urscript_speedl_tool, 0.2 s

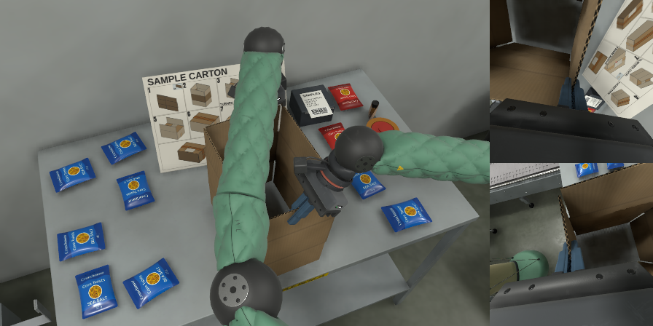R 113 797 462, -52 83 -22, -39 0 92, 3. L 70 789 751, 10 99 4, -39 0 92, 3. Base. Camera 1110, 1 80 60, 100 -2 0

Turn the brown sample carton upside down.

speedl(in_tool([-0.004, -0.001, 0.010, 0.00, 0.00, 0.00]), a=5) # right
rq_move(254) # right
speedl(in_tool([0.002, 0.003, 0.010, 0.00, 0.00, 0.00]), a=5) # left
rq_move(254) # left
set_base([0.000, 0.000, 0.00])
